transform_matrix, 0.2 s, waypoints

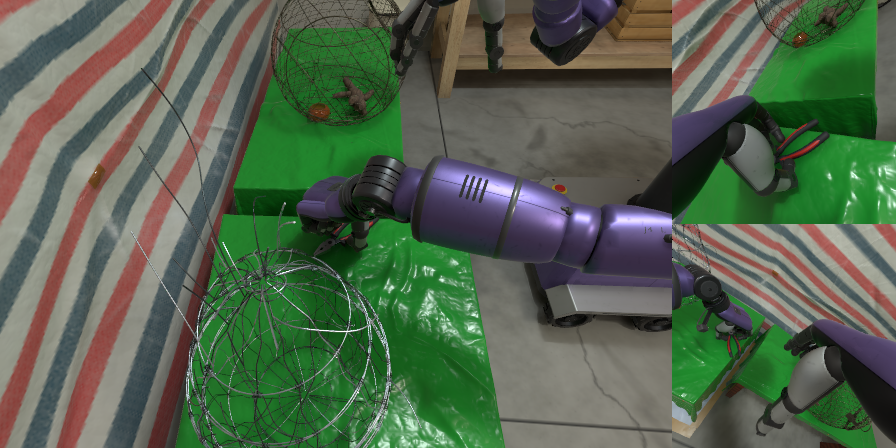R 762 36 353, 0 0 -100, 100 0 0, 168, tips 26 -18 216, 37 182 218, 7 183 219, -22 184 213, -49 181 180. L 990 246 9, 0 -1 -100, -70 72 0, 26, tips 28 -46 200, 28 -119 203, 11 -76 128, -17 -71 114, -37 -69 103. Camera 926 835 762, 8 -64 -77, -100 -7 -5
right matrix: 0.000 1.000 -0.002 0.762 1.000 0.000 0.001 0.036 0.001 -0.002 -1.000 0.353; gripper: 0.168; thumb: 0.026 -0.018 0.216; index: 0.037 0.182 0.218; middle: 0.007 0.183 0.219; ring: -0.022 0.184 0.213; little: -0.049 0.181 0.180
left matrix: -0.715 -0.699 -0.002 0.990 -0.699 0.715 -0.006 0.246 0.005 -0.003 -1.000 0.009; gripper: 0.026; thumb: 0.028 -0.046 0.200; index: 0.028 -0.119 0.203; middle: 0.011 -0.076 0.128; ring: -0.017 -0.071 0.114; little: -0.037 -0.069 0.103

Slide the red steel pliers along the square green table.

right matrix: 0.000 1.000 -0.001 0.762 1.000 0.000 0.001 0.036 0.001 -0.001 -1.000 0.353
left matrix: -0.715 -0.699 -0.002 0.990 -0.699 0.715 -0.003 0.247 0.003 -0.001 -1.000 0.005; gripper: 0.025; thumb: 0.028 -0.045 0.198; index: 0.028 -0.119 0.200; middle: 0.011 -0.076 0.129; ring: -0.017 -0.071 0.116; little: -0.037 -0.068 0.104
